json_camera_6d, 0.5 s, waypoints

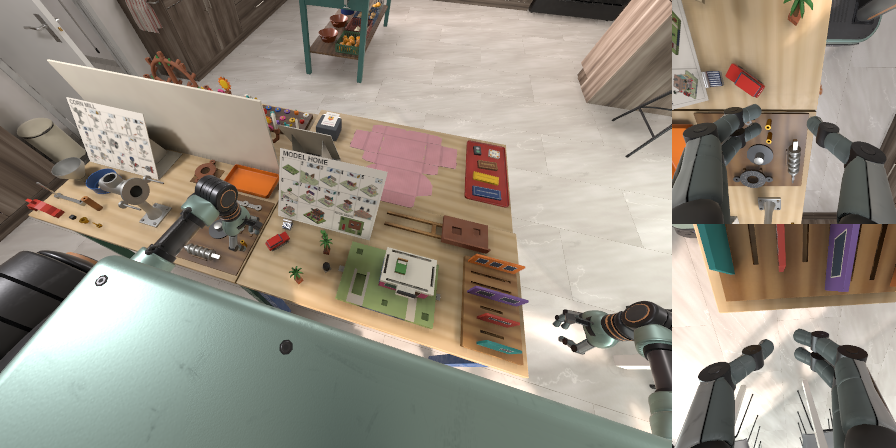R 670 318 702, 2 47 88, 29 -85 44, 22, tips 0 -20 146, 12 18 147, -12 19 147. L -283 47 769, 0 51 86, -34 81 -48, 50, tips 0 34 145, 12 -33 147, -12 -33 147. Base. Camera 888, 0 -51 -86
{"right": {"position": [0.670, 0.318, 0.702], "rotation": [-0.956, -0.252, 0.153, 0.294, -0.846, 0.444], "gripper": 0.022, "thumb": [0.000, -0.020, 0.146], "index": [0.012, 0.018, 0.147], "middle": [-0.012, 0.019, 0.147]}, "left": {"position": [-0.283, 0.047, 0.769], "rotation": [0.942, 0.289, -0.173, -0.336, 0.808, -0.484], "gripper": 0.050, "thumb": [0.000, 0.034, 0.145], "index": [0.012, -0.033, 0.147], "middle": [-0.012, -0.033, 0.147]}, "base": [0.000, 0.000, 0.000]}

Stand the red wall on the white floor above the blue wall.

{"right": {"position": [0.669, 0.317, 0.702], "rotation": [-0.956, -0.253, 0.152, 0.294, -0.847, 0.444], "gripper": 0.022, "thumb": [0.000, -0.021, 0.145], "index": [0.012, 0.019, 0.147], "middle": [-0.012, 0.019, 0.147]}, "left": {"position": [-0.285, 0.047, 0.769], "rotation": [0.942, 0.289, -0.172, -0.336, 0.808, -0.484], "gripper": 0.051, "thumb": [0.000, 0.035, 0.145], "index": [0.012, -0.033, 0.147], "middle": [-0.012, -0.033, 0.147]}, "base": [0.001, 0.117, -0.002]}
